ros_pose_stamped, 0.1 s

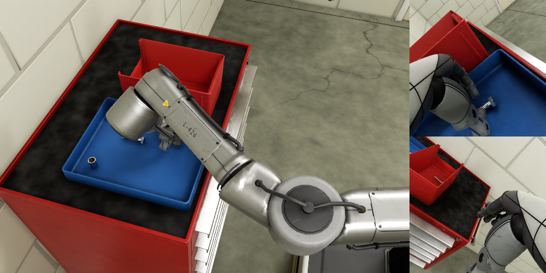R 518 -264 249, 0 0 -100, 100 0 0, 104, tips 9 -10 133, 25 112 135, 7 113 135, -11 113 131. L 753 101 29, -1 -5 -100, 10 99 -5, 9, tips 17 -33 122, 18 -69 124, 7 -47 80, -11 -43 71. Camera 548 603 724, 15 -60 -79, -96 -27 2
right_pose: {position: {x: 0.5182, y: -0.2644, z: 0.2493}, orientation: {x: -0.707, y: -0.707, z: 0.001, w: 0.001}}
right_gripper: {position: 0.1037}
right_thumb: {thumb_x: 0.0088, thumb_y: -0.0100, thumb_z: 0.1331}
right_index: {index_x: 0.0249, index_y: 0.1122, index_z: 0.1349}
right_middle: {middle_x: 0.0065, middle_y: 0.1127, middle_z: 0.1353}
right_ring: {ring_x: -0.0114, ring_y: 0.1131, ring_z: 0.1313}
left_pose: {position: {x: 0.7533, y: 0.1012, z: 0.0293}, orientation: {x: -0.050, y: -0.998, z: 0.024, w: 0.002}}
left_gripper: {position: 0.0090}
left_thumb: {thumb_x: 0.0167, thumb_y: -0.0325, thumb_z: 0.1223}
left_index: {index_x: 0.0180, index_y: -0.0687, index_z: 0.1238}
left_middle: {middle_x: 0.0067, middle_y: -0.0468, middle_z: 0.0801}
left_ring: {ring_x: -0.0111, ring_y: -0.0432, ring_z: 0.0714}

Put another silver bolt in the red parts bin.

right_pose: {position: {x: 0.5183, y: -0.2645, z: 0.2492}, orientation: {x: -0.707, y: -0.707, z: 0.000, w: 0.000}}
left_pose: {position: {x: 0.7531, y: 0.1011, z: 0.0258}, orientation: {x: -0.051, y: -0.998, z: 0.025, w: 0.002}}
left_gripper: {position: 0.0094}
left_thumb: {thumb_x: 0.0166, thumb_y: -0.0322, thumb_z: 0.1223}
left_index: {index_x: 0.0175, index_y: -0.0691, index_z: 0.1237}
left_middle: {middle_x: 0.0066, middle_y: -0.0469, middle_z: 0.0797}
left_ring: {ring_x: -0.0110, ring_y: -0.0432, ring_z: 0.0715}
